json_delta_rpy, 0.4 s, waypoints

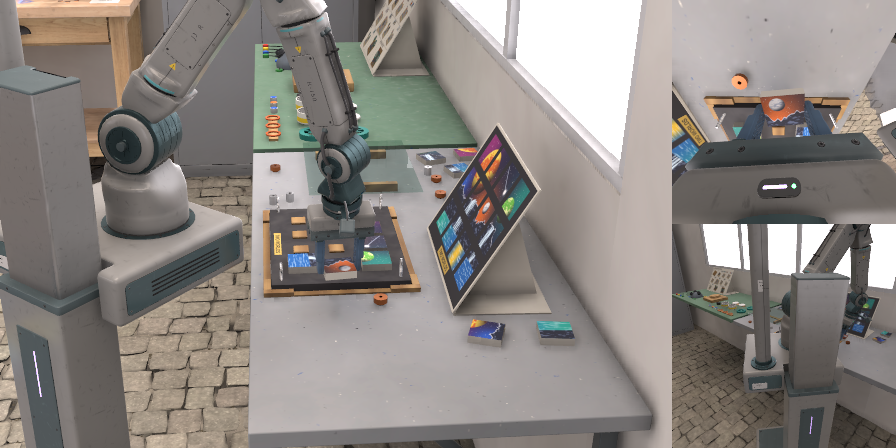R 237 -292 77, 14 15 -98, -73 68 0, 55. Base. Camera -943 -1161 822, 73 54 -41, 60 -80 0

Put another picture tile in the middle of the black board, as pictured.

{"arm": {"position": {"x": 68.2, "y": 52.0, "z": 4.5}, "rotation": {"roll": 0.1, "pitch": 0.0, "yaw": 36.6}, "grip": 0.41}, "base": {"forward": 0.1, "left": 0.0, "turn_left": 0.0}}
